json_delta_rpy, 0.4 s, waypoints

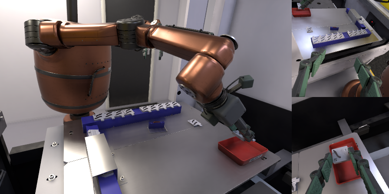R 858 -263 83, 58 48 -66, 63 -78 -1, 42. L 455 119 243, 16 -77 -61, -98 -20 0, 75. Camera 691 -730 332, -27 89 -37, 95 31 6

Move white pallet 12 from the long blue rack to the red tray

{"right": {"position": {"x": 15.8, "y": -3.1, "z": -16.0}, "rotation": {"roll": 0.0, "pitch": -0.7, "yaw": -0.8}, "grip": 0.27}, "left": {"position": {"x": 0.0, "y": 0.1, "z": -0.7}, "rotation": {"roll": 0.7, "pitch": 0.2, "yaw": 0.2}}}
